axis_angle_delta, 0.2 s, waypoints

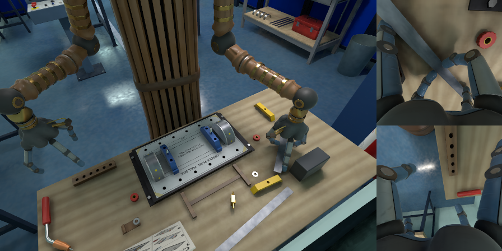R 300 -520 151, 0 0 -100, 76 -64 0, 149, tips 0 -84 179, 144 0 159, 0 85 179, -146 0 158. L 433 440 16, 0 0 -100, -48 -88 0, 25, tips 0 23 163, 130 -1 170, 0 -22 163, -128 0 171. Base. Camera 885 -69 813, -65 11 -75, 23 97 -6

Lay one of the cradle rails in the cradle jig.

right position: 0.0 0.0 0.0; gripper: 14.9; thumb: 0.0 0.0 0.0; index: 0.3 0.0 -0.2; middle: 0.0 0.0 0.0; ring: 0.1 0.0 0.1
left position: 0.0 0.0 0.2; rotation: 0.91 -0.31 -0.27 0.2; gripper: 1.1; thumb: 0.0 -1.5 -1.2; index: -0.7 0.1 0.3; middle: 0.0 2.2 -1.7; ring: 0.9 0.0 0.4
base: 0.0 0.0 0.0
